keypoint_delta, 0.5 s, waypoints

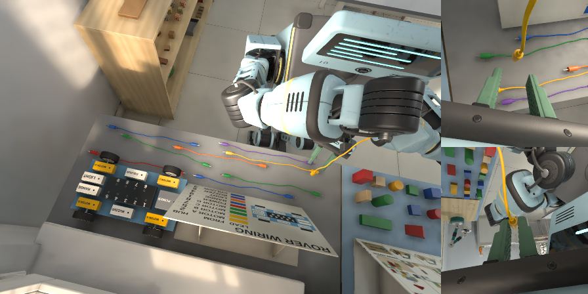R 384 412 230, 65 71 25, -36 0 93, 12. L 358 717 251, -24 86 -45, -84 5 54, 36. Base. Camera 1565, 4 92 39, 100 -5 0

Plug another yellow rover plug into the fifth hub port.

R500500500496500511505500489 L482501474505502498505499498 B500500500
